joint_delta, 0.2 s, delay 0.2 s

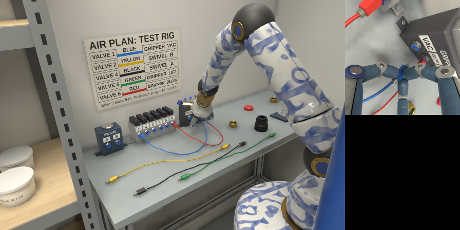R joints -21 34 -19 107 -25 6 92, 656 13 57, 59 -14 -80, 38 -83 42, 11, tips 0 -16 133, 10 5 132, -12 8 133. Torso joints 518. Base. Camera -224 462 532, 85 -32 -41, -37 -93 -5

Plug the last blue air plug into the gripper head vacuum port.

R510524508483463476453489t500503498i501500500m503495497 B500500500
